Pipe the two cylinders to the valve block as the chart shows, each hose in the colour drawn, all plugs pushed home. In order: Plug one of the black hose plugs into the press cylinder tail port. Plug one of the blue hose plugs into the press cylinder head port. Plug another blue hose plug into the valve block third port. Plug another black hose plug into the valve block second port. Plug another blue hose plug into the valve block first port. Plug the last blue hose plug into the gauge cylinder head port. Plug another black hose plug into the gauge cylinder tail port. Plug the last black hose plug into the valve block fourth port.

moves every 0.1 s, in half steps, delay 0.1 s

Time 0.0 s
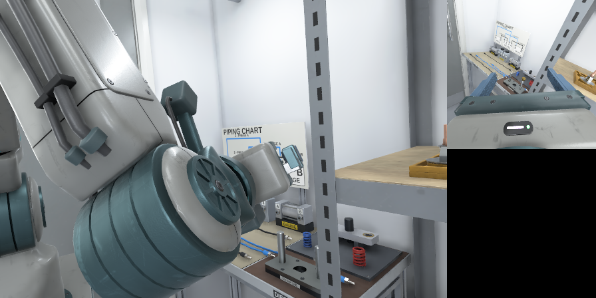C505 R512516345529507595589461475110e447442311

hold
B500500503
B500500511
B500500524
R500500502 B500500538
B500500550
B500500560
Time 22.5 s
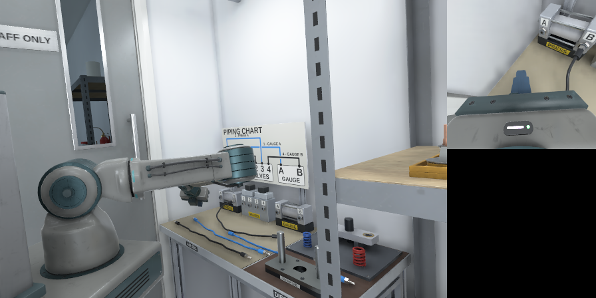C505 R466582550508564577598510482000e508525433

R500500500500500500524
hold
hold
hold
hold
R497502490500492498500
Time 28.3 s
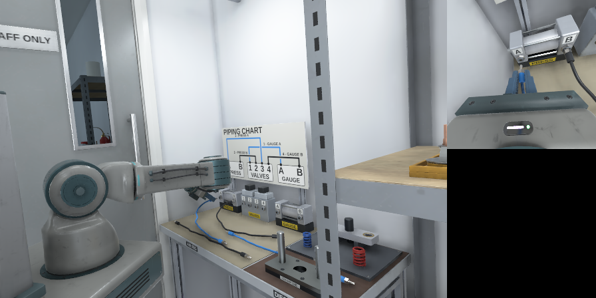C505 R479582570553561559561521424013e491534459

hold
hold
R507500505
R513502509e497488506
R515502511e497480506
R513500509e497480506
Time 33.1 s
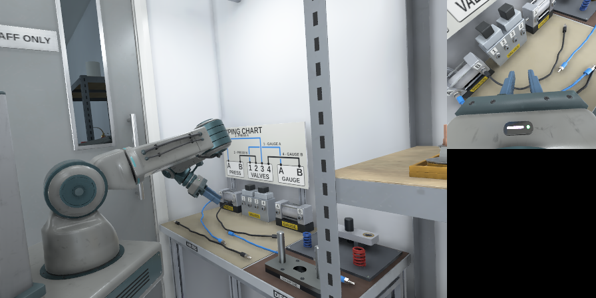C505 R490574519576565492481509402031e491504456

R514516372493568507500e493442485
R514524374493568509500e494446482
R511536384493562509500e493452485
R511546399495552507500e489462491
R509548425496536504500e492478497
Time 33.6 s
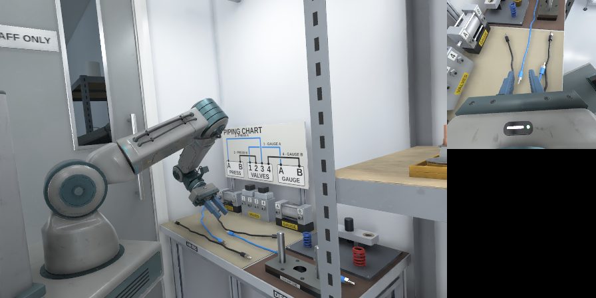C505 R493581490557567453435502424031e490491452

R508544455
R506532479500506502500
hold
hold
hold
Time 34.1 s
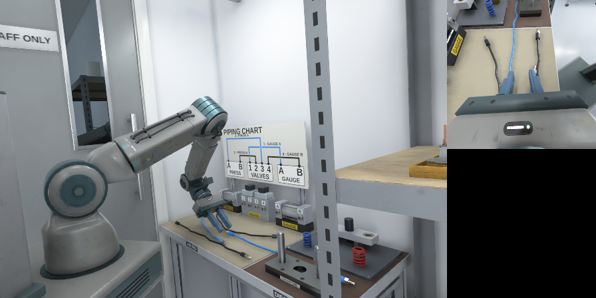C505 R495588484552568448429501430031e490492452

R478506504500500500489
R460512506
R459522508
R474526504498500500500
R490524501
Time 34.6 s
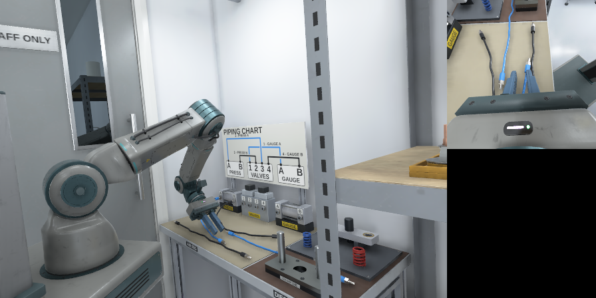C505 R488591485552567448429500430020e488494456

R496516500
R500510500
R502506502
R507504505
R511500511e506508497
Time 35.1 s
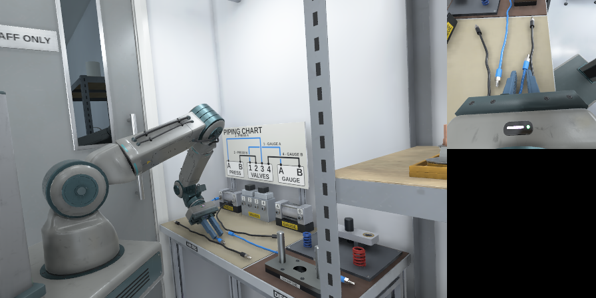C505 R488594486552567447429500430020e487496457

R515500515
R517498512500500500510
R516488497500494500500
R514478479502490500500
R513480467502490500500
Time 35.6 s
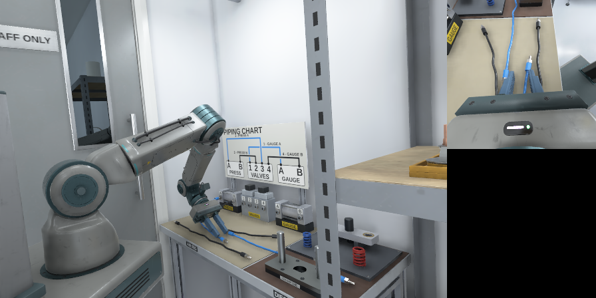C505 R492592486553568449431500428030e489495455

R511490467500492500500
R506498479
hold
hold
R500500500
hold
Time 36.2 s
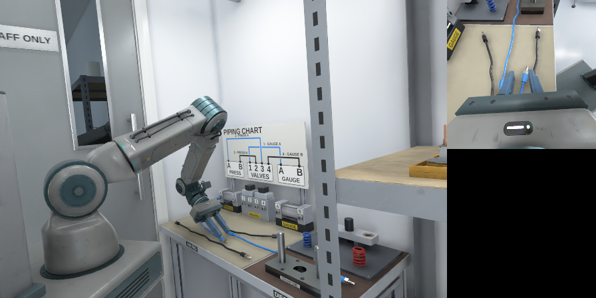C505 R493591481555568451434500425030e490491452

R500498498500506502500
R499498494500516500500
R499498492500526500494e510512495
R499502492500530500500e510518497
R499506494500528500496e510520499
R500514496500520500500
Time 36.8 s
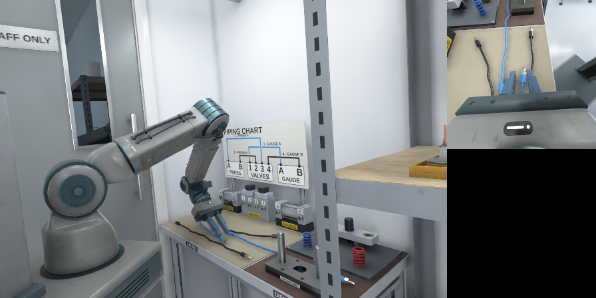C505 R493591480544568441420500440020e491494451

R498518498500510500500
R500516500
R500510500
R500506500
R500506500
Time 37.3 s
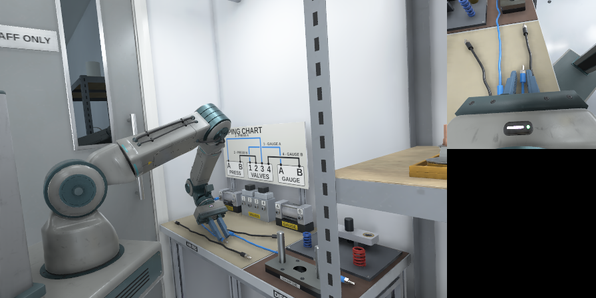C505 R493594480542568439418500443020e492497452

R500508500
hold
R500504500
hold
R500502500500500500480
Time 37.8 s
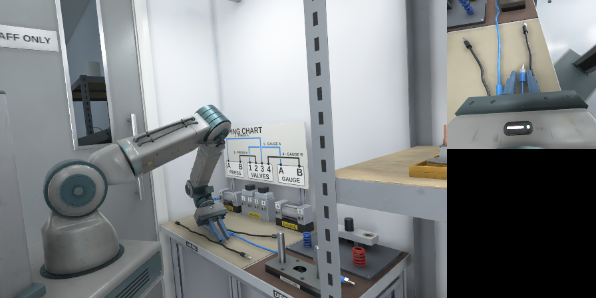C505 R493595480542568439418500443020e492498453

hold
hold
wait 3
R502472502
R505440506500496500500e496458482
R512414519500478500500e488434477
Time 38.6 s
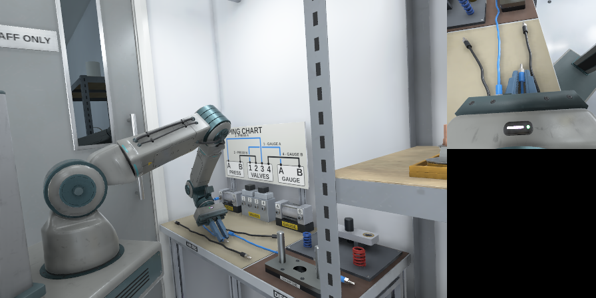C505 R493590480542568440418500442013e491494451

R519412530500454500500e482430478
R526428542498438500500e480434480
R528450546498432500500e486450479
R531472549498430498500e492462479
R529484552500428498500e496468476
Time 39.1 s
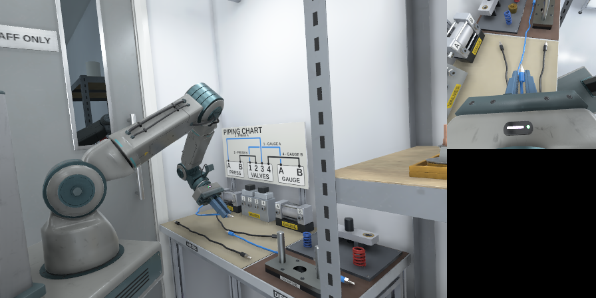C505 R499574490566567467456499410013e488480446

R529492554500428500500e501472472
R529496556500428500500e507476467
R531504557500428500500e513484463
R530508560500428500500e516488460
R532512559500428500500e522496458
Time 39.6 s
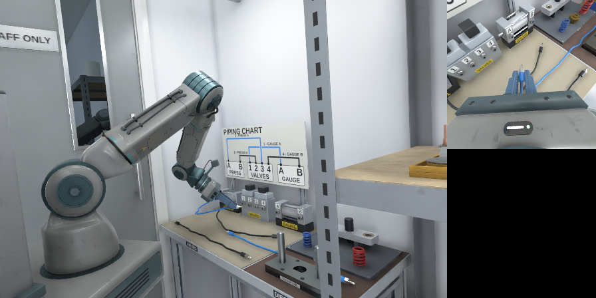C505 R507574504574567511517499401013e489475438

R534518561500428500500e528504457
R536528563500436500500e533520465
R538536561502446500500
R535538549502468500500
R529534533
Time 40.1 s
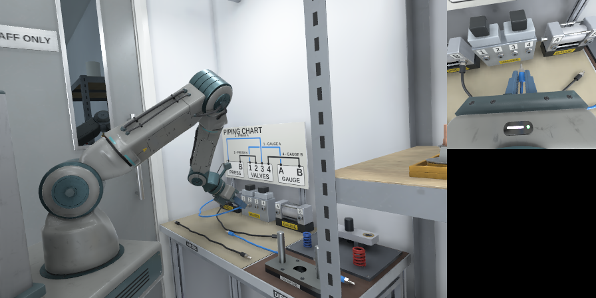C505 R514580518561566544560498420013e496480432

R518522518500498500500
hold
hold
hold
hold
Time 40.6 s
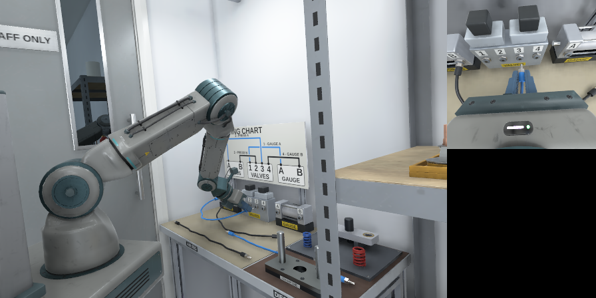C505 R517583521560566545562498421013e497483433

R505498506
R509496511502498500500
R513498513
R513500509
R511500509
R511500509
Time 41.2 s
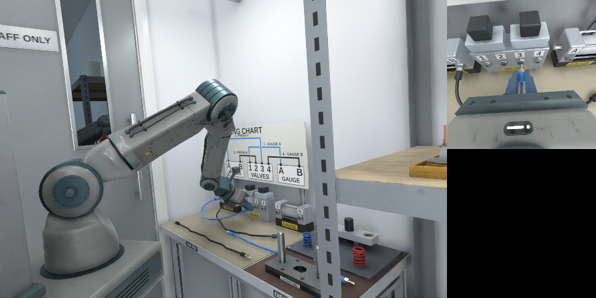C505 R520583523559566546563499422013e497483434

hold
hold
hold
R513500507
R519500512e504510502
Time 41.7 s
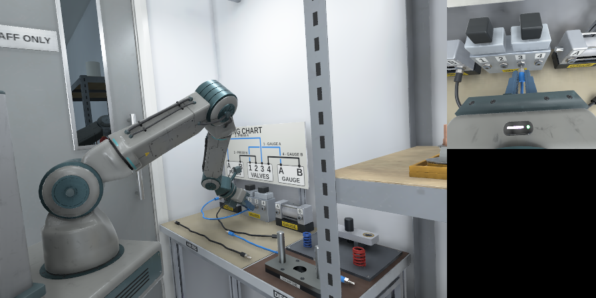C505 R521583525559566546563499422013e497484434

R524500516e506514501
R526500516502500496500
R526500516
hold
hold
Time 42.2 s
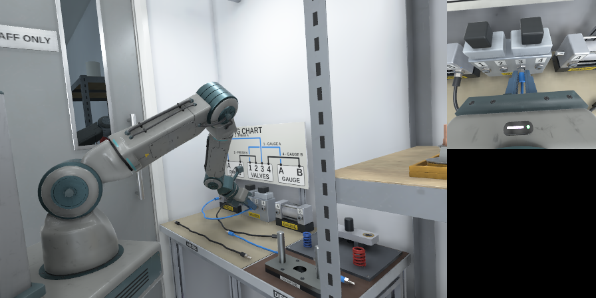C505 R522583526559566546563498422013e498485434

R511500507502502498500
R504500504
R500500502500500500500
R498500500
R498500498
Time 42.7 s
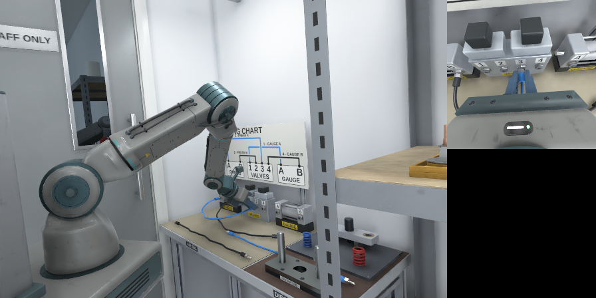C505 R522583526559566546563498422013e498484434

hold
hold
R498500498500502500511
R498500500
R500498500
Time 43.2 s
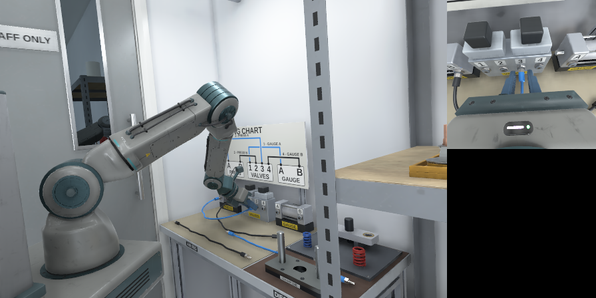C505 R522583526559566546562498422024e497485435

hold
R499488492
R496466478500502500500
R504452451500518500500
R518454418502540500500e485454471
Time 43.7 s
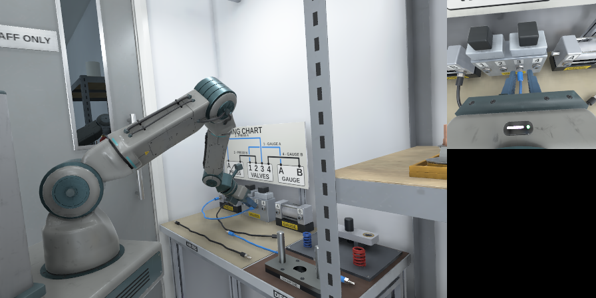C505 R523576519563566541556498417024e496479432

R528470395502558500505e490468477
R533488382502566498500e497484484
R533508382502570498500e502500496
R533524382502570498500e510516501
R532540393500564498500e518530504
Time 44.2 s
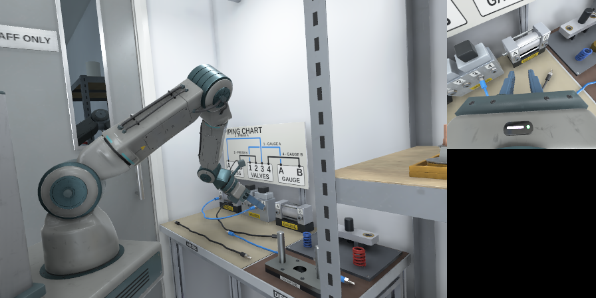C505 R531576491576565503503500400029e495475428

R532558409500554498500e525546510
R526566435500538498503e525554512
R517558464500520498500e519546510
R509538485e513530507
R504518496
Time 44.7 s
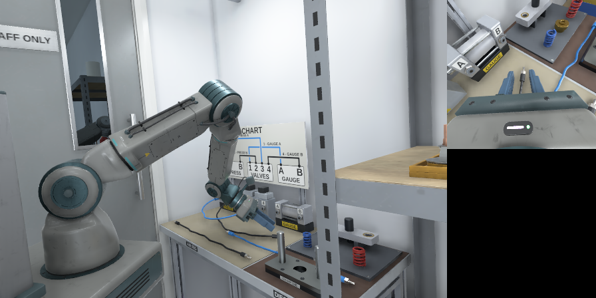C505 R536589479575564486481500402032e500486430

hold
hold
hold
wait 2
R508514499500502500500
R516526499500504500500
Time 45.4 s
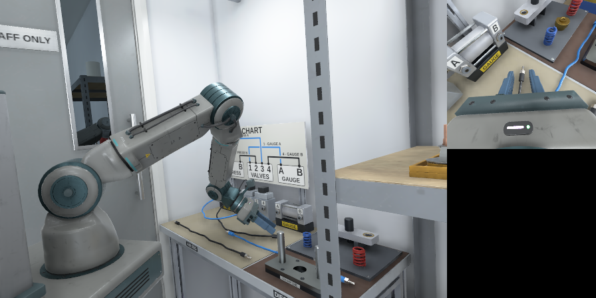C505 R536590479575564485480500402032e501487430

R514526501
R506514501
R500508500
R500508498
R500508500
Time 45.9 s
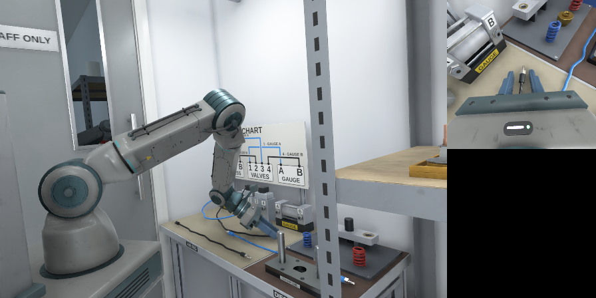C505 R538595479575564484479500402032e502490431

R500506500
hold
R500502500
R500502500500500502492
hold
hold
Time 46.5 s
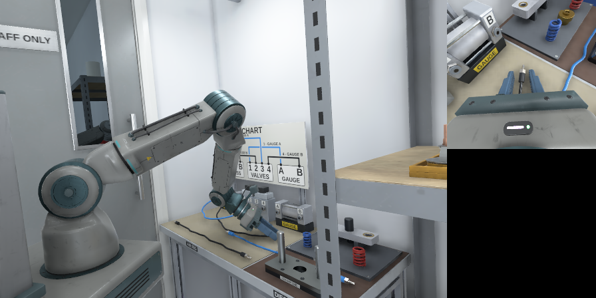C505 R538595479575564484479500402024e502491432

R502502500500500500500
R502502500500500500476
hold
hold
hold
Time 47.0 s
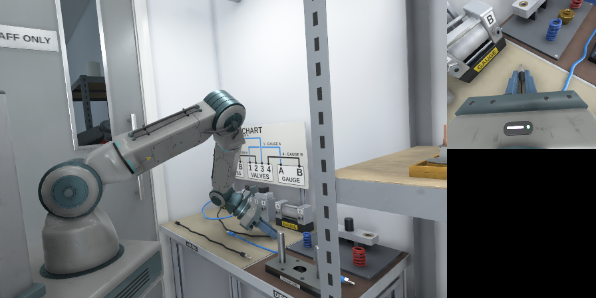C505 R538595479575564484479500402013e502491432

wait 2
R500478500e497486490
R499448506500498500500e491464485
R488416523500486500500e478436480
R476404542500472500500e468424481
R460418568500456498500e466432485
R446442589502444498500e471452495
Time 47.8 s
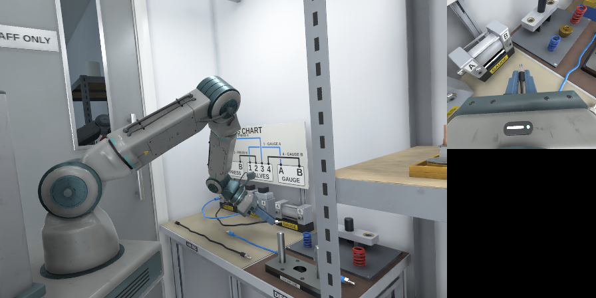C505 R533577487577564497496500400013e496477427

R433472605502438500500e481476508
R426490611502436500500e489494515
R422506614502438500500e496510524
R424518614502440500500e501524532
R439532604502450500500e506538538
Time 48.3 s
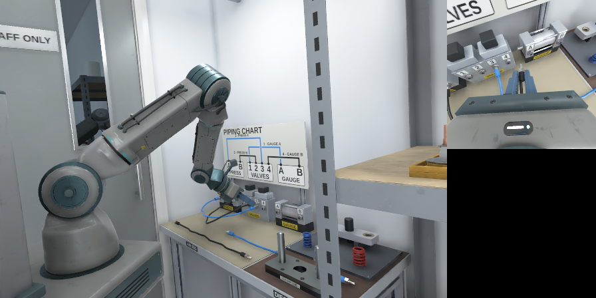C505 R515575514568563537547501412013e493476432

R458540590502462500500e509546537
R484540564502480500500e509546531
R502534538
R508522517
hold
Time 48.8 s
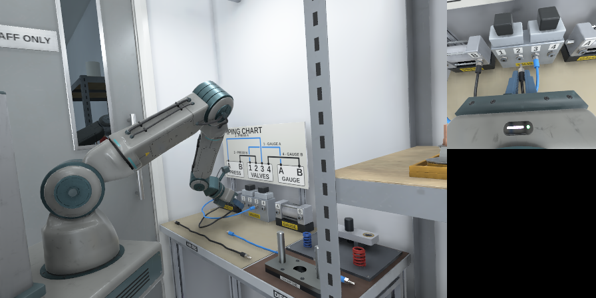C505 R510583529560563549562502422013e495485440

hold
hold
R507498505
R513498511500498500500
R515498513
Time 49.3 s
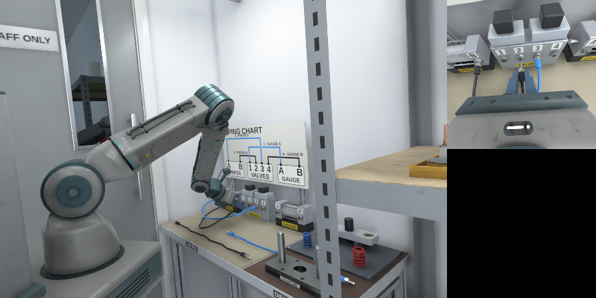C505 R512583530560563549562502422013e495485440

R513500511
R513500509
R511500509
hold
hold
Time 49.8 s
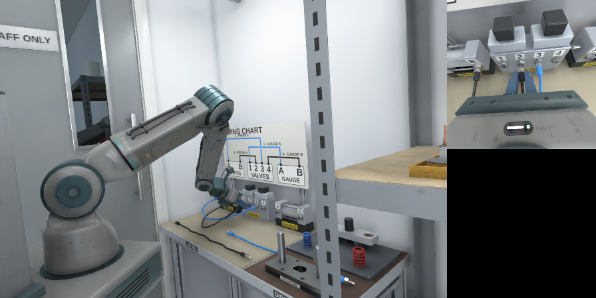C505 R514583532560563550563502422013e495486440

R506500503
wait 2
R513500509502500498500
R521500514
R524502516504502496500
R528502518
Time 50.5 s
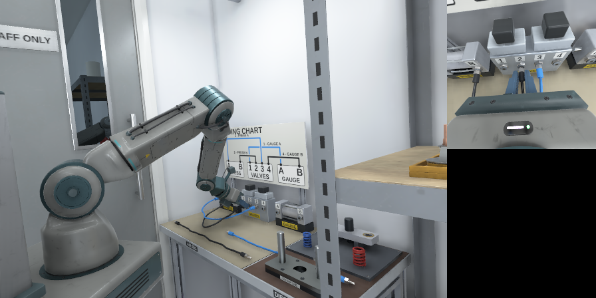C505 R516583533561562550562502422013e495486441

hold
R521500512
R521500512504500496500
hold
hold
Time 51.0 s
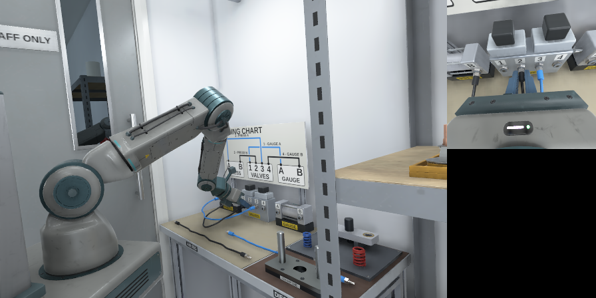C505 R516583533560562550563502422013e495487441

hold
R513500507502500498500
R506500503
R502498502502500500500e504504498
R500498500500502500500e504504498
R500498498
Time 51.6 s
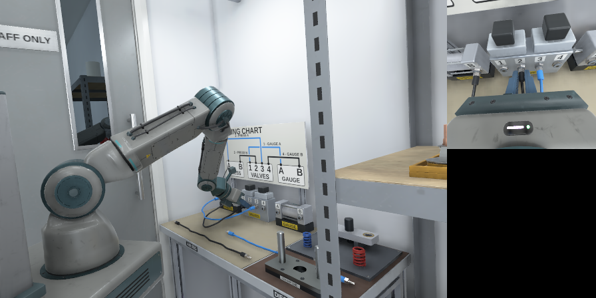C505 R516583533560563550563502422013e495487440

hold
hold
R500500500500500500512
hold
hold
